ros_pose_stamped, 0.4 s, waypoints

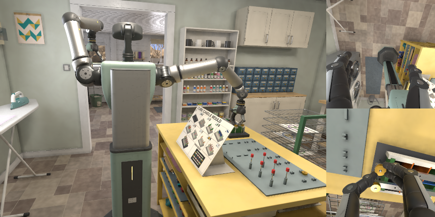R 84 -824 946, 2 1 -100, 96 29 2, 14, tips 0 -16 144, 23 14 146, 0 16 146, -23 88 140. L 508 224 1362, 0 0 -100, 0 -100 0, 126, tips 0 76 145, 23 -74 147, 0 -74 147, -23 -74 147. Base. Camera -1130 69 1432, 93 -24 -26, -24 -97 3
right_pose: {position: {x: 0.0845, y: -0.8240, z: 0.9460}, orientation: {x: 0.595, y: 0.804, z: 0.009, w: 0.008}}
right_gripper: {position: 0.0142}
right_thumb: {thumb_x: 0.0000, thumb_y: -0.0163, thumb_z: 0.1444}
right_index: {index_x: 0.0230, index_y: 0.0140, index_z: 0.1457}
right_middle: {middle_x: 0.0000, middle_y: 0.0156, middle_z: 0.1462}
right_ring: {ring_x: -0.0230, ring_y: 0.0882, ring_z: 0.1403}
left_pose: {position: {x: 0.5083, y: 0.2242, z: 1.3615}, orientation: {x: -1.000, y: 0.000, z: 0.000, w: 0.001}}
left_gripper: {position: 0.1261}
left_thumb: {thumb_x: 0.0000, thumb_y: 0.0757, thumb_z: 0.1449}
left_index: {index_x: 0.0230, index_y: -0.0741, index_z: 0.1465}
left_middle: {middle_x: 0.0000, middle_y: -0.0741, middle_z: 0.1465}
left_ring: {ring_x: -0.0230, ring_y: -0.0741, ring_z: 0.1465}
base: {forward: 0.0000, left: 0.0000, turn_left: 0.000}

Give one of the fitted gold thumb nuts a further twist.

right_pose: {position: {x: 0.0797, y: -0.8218, z: 0.9465}, orientation: {x: 0.734, y: 0.679, z: 0.008, w: 0.010}}
right_gripper: {position: 0.0000}
right_thumb: {thumb_x: 0.0000, thumb_y: -0.0052, thumb_z: 0.1394}
right_index: {index_x: 0.0230, index_y: 0.0048, index_z: 0.1416}
right_middle: {middle_x: 0.0000, middle_y: 0.0066, middle_z: 0.1432}
right_ring: {ring_x: -0.0230, ring_y: 0.0835, ring_z: 0.1424}
left_pose: {position: {x: 0.5075, y: 0.2246, z: 1.3617}, orientation: {x: -1.000, y: 0.000, z: 0.000, w: 0.001}}
base: {forward: -0.0001, left: 0.0001, turn_left: 0.000}
